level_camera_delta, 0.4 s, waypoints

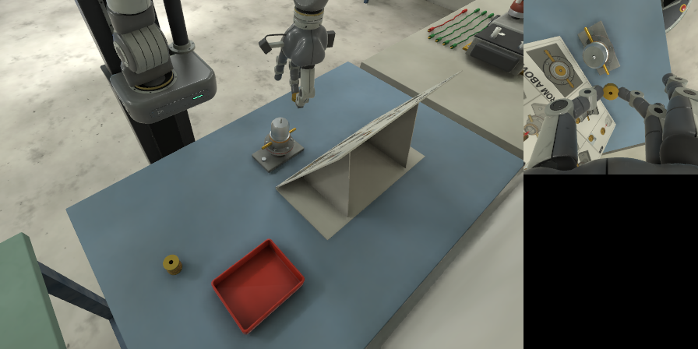R 96 449 599, 0 100 0, -19 0 98, 23, tips 0 -24 176, 30 95 177, 0 22 178, -30 95 176. Camera 631, 0 80 60, 100 -1 0

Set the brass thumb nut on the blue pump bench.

R550514554500546500485t500508498i500500500m500489496r500500500
